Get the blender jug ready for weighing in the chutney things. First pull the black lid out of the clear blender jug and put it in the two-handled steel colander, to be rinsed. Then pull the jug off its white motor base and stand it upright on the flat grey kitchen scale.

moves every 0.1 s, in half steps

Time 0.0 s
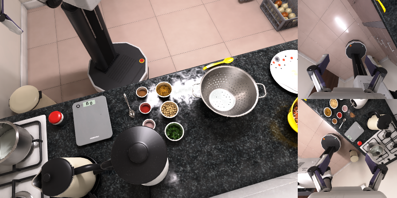C567 R437572333500600500449500414096e387548386 L557611476500600500449500414096e489547516

R498498504 L498500504
R506504494496502496500
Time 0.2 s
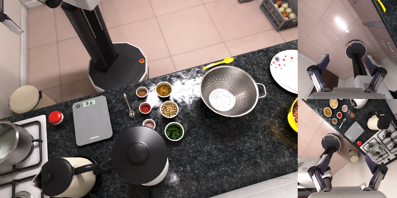C567 R437572333500600500449500414096e387548386 L557611476500600500449500414096e489547516

R519514477491504490497
R535530454485506483500
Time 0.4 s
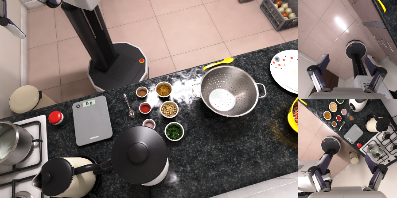C567 R440573330504600497448499415094e387548385 L557611476500600500449500414096e489547516

R552546431480510475495 L500498502
R561554416476512469500
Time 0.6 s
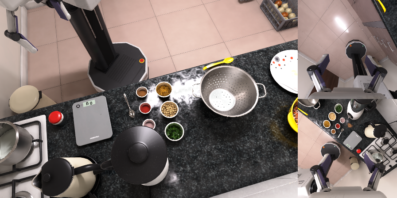C567 R445579322512599490445498417091e387549383 L557611476500600500449500414096e489547516

R567556410472514468497
R565554412470512468500
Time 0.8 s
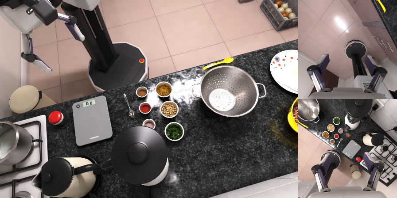C567 R450583315519597483442497419088e387551380 L557611476500600500449500414096e489547516

R565554416470512468500
R567554416470512466500
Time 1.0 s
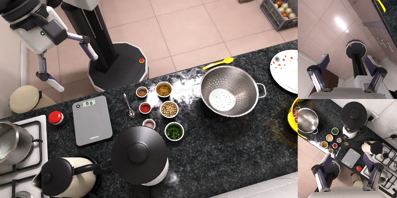C567 R457588306528592473438496421088e387554376 L557611476500600500449500414096e489547516

R567554416472514466496
R565554414472514466500
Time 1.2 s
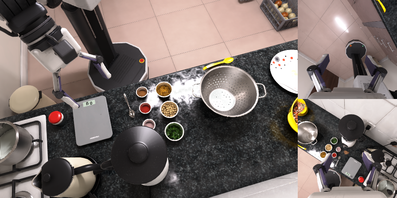C567 R465595296538584462433496426084e388556373 L557611476500600500449500414096e489547516

R565554412470512466497
R563554414470512466500
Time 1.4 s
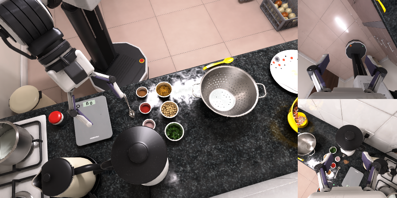C567 R471601287544576453430497429081e390559369 L557611476500600500449500414096e489547516

R563552416472512466500
R554546427474512469500
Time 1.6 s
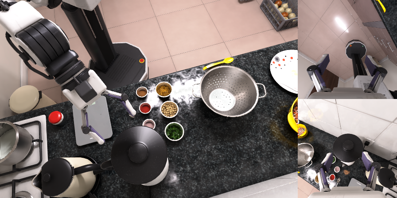C567 R478606278550567445427499432081e393563365 L557611476500600500449500414096e489547516

R541534445479508477500
R526520466485506485500
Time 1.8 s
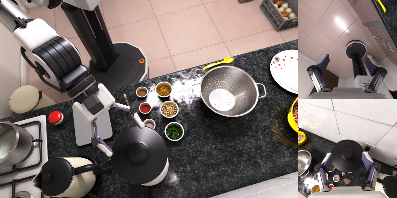C567 R481610273553560440425499434081e397567362 L557611476500600500449500414096e489547516

hold
hold
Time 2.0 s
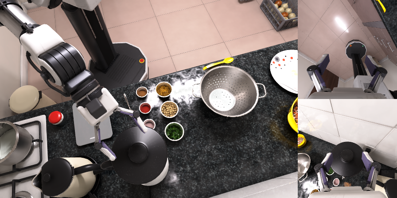C567 R482611271553558438424500435081e398568362 L557611476500600500449500414096e489547516

hold
hold
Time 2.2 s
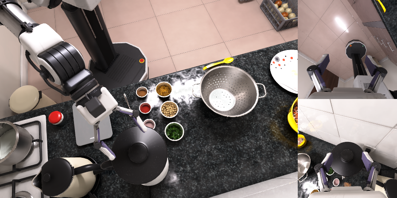C567 R482610272553558438424500435081e398568362 L557610476500600500449500414096e489547516

hold
hold
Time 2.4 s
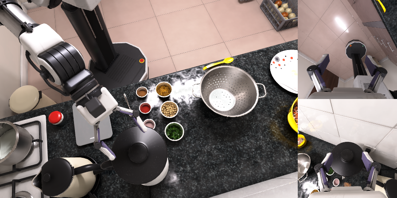C567 R482610272553558438424500435081e398568362 L557611476500600500449500414096e489547516

hold
R498496508
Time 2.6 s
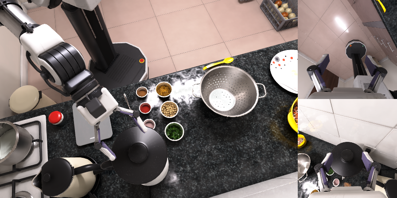C567 R482610271553558438424500435081e398568362 L557611476500600500449500414096e489547516

hold
hold
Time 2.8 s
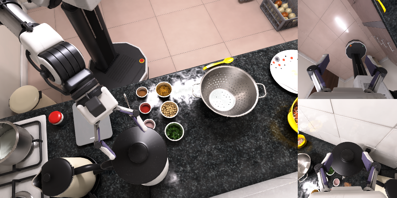C567 R482610272553557438424500435081e398568362 L557611476500600500449500414096e489547516

R498498504
hold
R500502502500500500495
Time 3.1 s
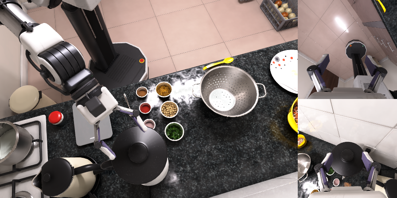C567 R482610272553558438424500435081e398568362 L557611476500600500449500414096e489547516

R504514500
R510528493500500498489
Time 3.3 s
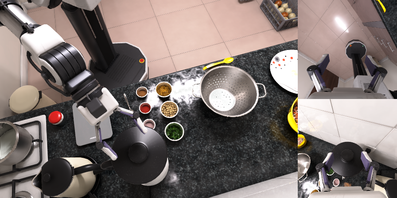C567 R483611271553558438424500435076e399568361 L557611476500600500449500414096e489547516

R513542489
R515546485500500500497
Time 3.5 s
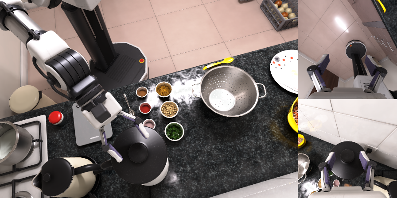C567 R484615270554557438424500435069e401570360 L557611476500600500449500414096e489547516

R511538489
R508522496
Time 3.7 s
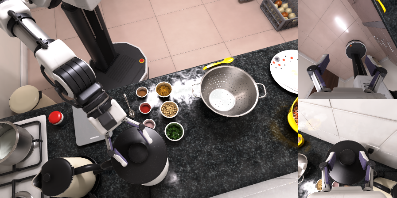C567 R486620268553558438424500435066e403572359 L557611476500600500449500414096e489547516

hold
R498500504
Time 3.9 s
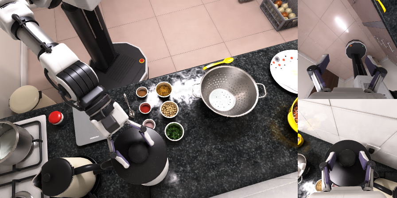C567 R486621268553558438424500435066e404573358 L557611476500600500449500414096e489547516

hold
R498498504498500500464
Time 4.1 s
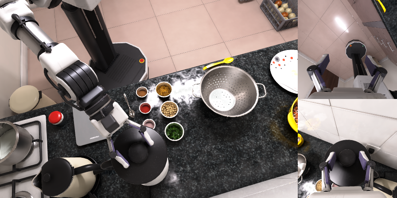C567 R486621268553558438424500435066e404573358 L557610476500600500449500414096e489547516

R498498504
hold
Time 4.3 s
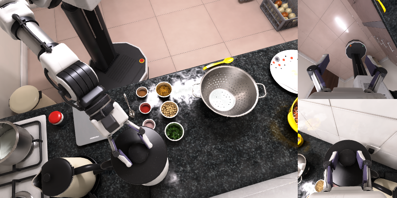C567 R486621268553557438424500435051e404573358 L557611476500600500449500414096e489547516

hold
R498498506500500500500
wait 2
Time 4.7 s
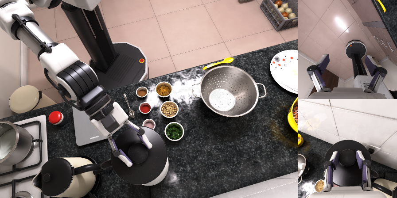C567 R486621268553557438424500435051e404573358 L557611476500600500449500414096e489547516

hold
R498498504
R498498506
hold
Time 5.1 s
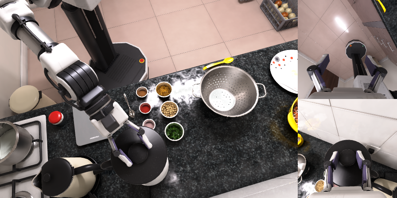C567 R486621268553557438424500435051e404573358 L557611476500600500449500414096e489547516

R496496506
hold
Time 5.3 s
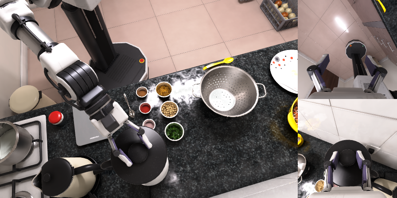C567 R486621268553557438424500435051e404573358 L557611476500600500449500414096e489547516

hold
R498496506
R498490506
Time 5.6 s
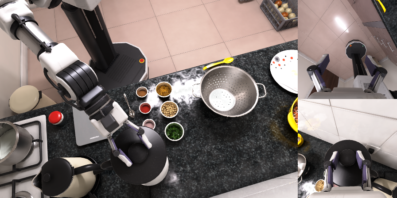C567 R486621268553557438424500435051e403573358 L557611476500600500449500414096e489547516

R498482506
R498466506
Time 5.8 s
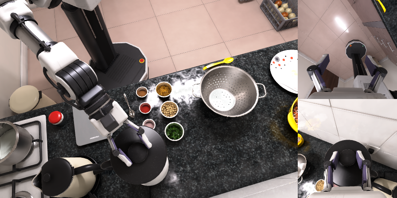C567 R486620268553557438424500435051e403572359 L557611476500600500449500414096e489547516

R498452504
R498450506
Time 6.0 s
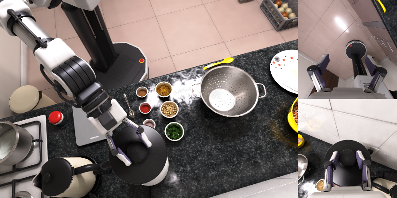C567 R486616268553557438424500435051e404571359 L557611476500600500449500414096e489547516

R498460506
R498478506
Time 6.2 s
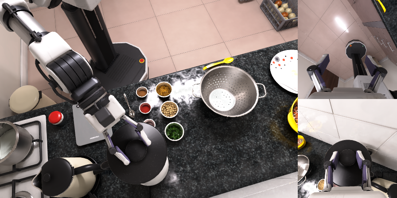C567 R486612268553557438424500435051e404570360 L557611476500600500449500414096e489547516

hold
hold
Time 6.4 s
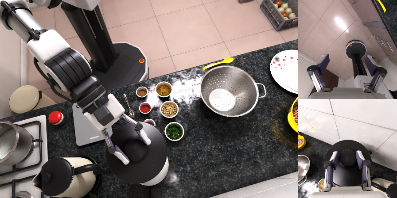C567 R486611268553557438424500435051e404570360 L557611476500600500449500414096e489547516

hold
hold
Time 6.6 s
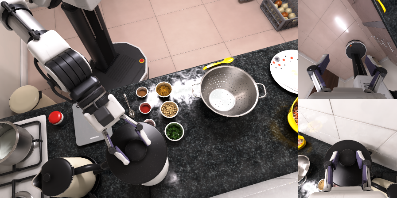C567 R486611268553557438424500435051e404570360 L557611476500600500449500414096e489547516

R513496517500498500500
R530496534502496502500
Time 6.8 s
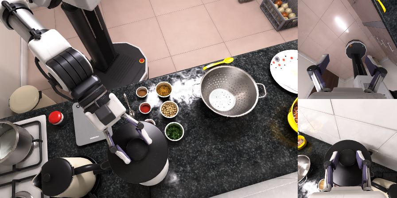C567 R488611269554558438425500434051e404570361 L557610476500600500449500414096e489547516

R558496557502494504500
R577496574504492504500
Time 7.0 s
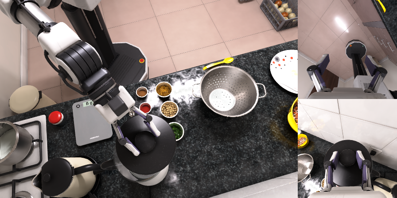C567 R494611275554559440426499433051e408569363 L557610476500600500449500414096e489547516

R589498585504490506500
R589498587504488506500
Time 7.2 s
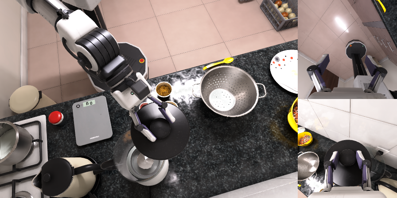C567 R503611283555561443428499430051e414567367 L557611476500600500449500414096e489547516

R587508585504488506500
R587518585504488504500
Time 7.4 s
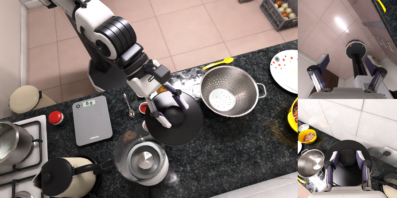C567 R512612291555563445431498428051e421566371 L557611476500600500449500414096e489547516

R585526583504488504500
R585534585504488506500
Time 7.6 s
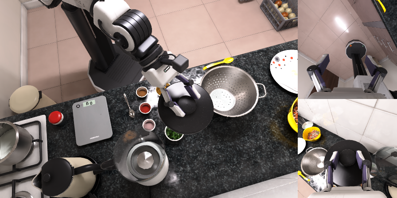C567 R520615298556564448433498425051e427566375 L557611476500600500449500414096e489547516

R583540583504488506500
R583550581506488506500
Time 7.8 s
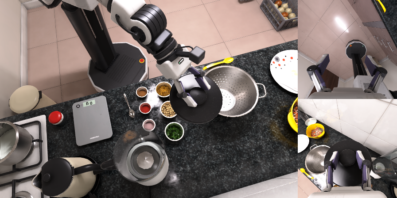C567 R529620306557567451436498423051e434567379 L557611476500600500449500414096e489547516

R579560573506488504500
R574568570504488504500
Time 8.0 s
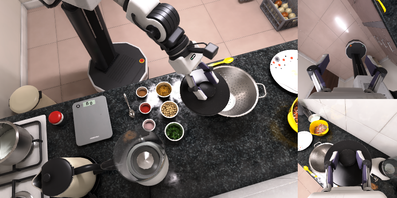C567 R537626313557568455439498421051e441570382 L557611476500600500449500414096e489547516

R570574568504488504500
R568576566504488504500
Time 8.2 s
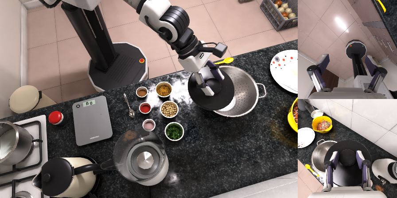C567 R544633319557570458442498418051e447573385 L557611476500600500449500414096e489547516

R566578564504488504500
R564582562504488506500
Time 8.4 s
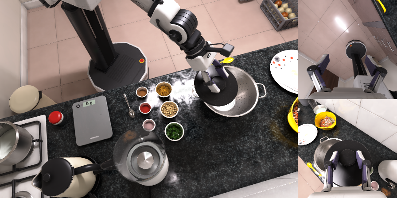C567 R550641325558572461445499416051e453578387 L557611476500600500449500414096e489547516

R562584560504488506500
R562586558504488504500
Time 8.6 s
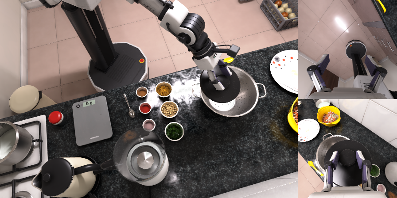C567 R557650331557574464448499414051e459584389 L557611476500600500449500414096e489547516

R558588557504488504500
R553586553504490504500
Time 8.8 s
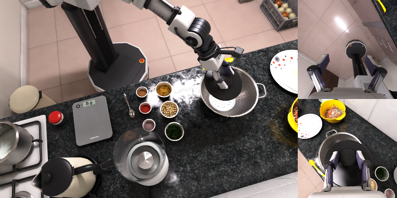C567 R563659337557575468452499412051e464592390 L557611476500600500449500414096e489547516

R540568540504492502500
R526548529502494502500
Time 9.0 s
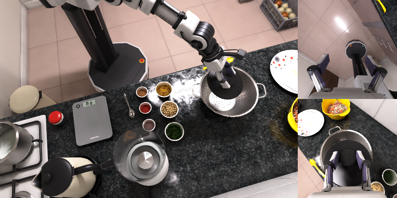C567 R567666340557576470454500411051e468599392 L558611476500600500449500414096e489547516

R511524515
R500508508500498500500
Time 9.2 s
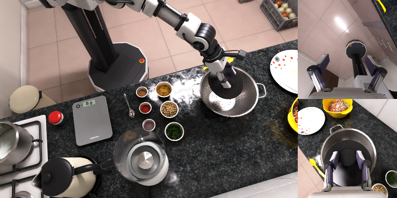C567 R568668342557577470455499411051e469602392 L558611476500600500449500414096e489547516

hold
hold
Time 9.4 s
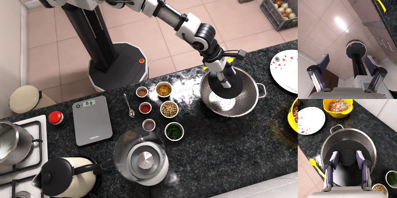C567 R568668342557577471455499411051e469602392 L557611476500600500449500414096e489547516

hold
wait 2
R494496496
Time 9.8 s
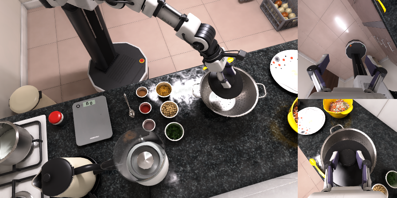C567 R568668342557577471455500411051e469603392 L558611476500600500449500414096e489547516

R494496496
hold
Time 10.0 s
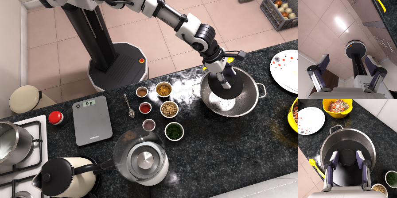C567 R568668341557577471455500411051e469603392 L557611476500600500449500414096e489547516

hold
R498514502
